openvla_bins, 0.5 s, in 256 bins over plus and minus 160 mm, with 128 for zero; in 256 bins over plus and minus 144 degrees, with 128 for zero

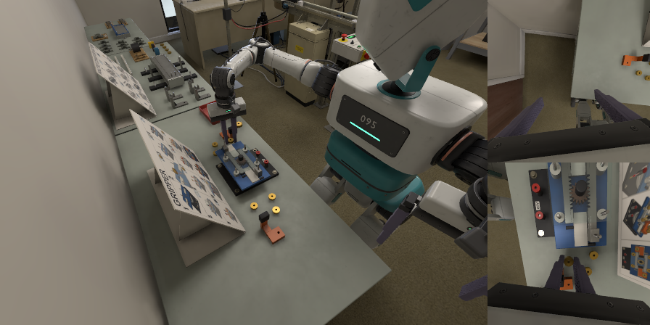R -52 -91 914, 5 68 73, -95 25 -17, 23. L 324 180 418, 5 68 73, -70 -50 51, 128. Base. Camera 651, -5 -68 -73

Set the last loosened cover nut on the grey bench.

129 143 144 129 136 137 0 128 128 128 128 128 128 255 128 128 128
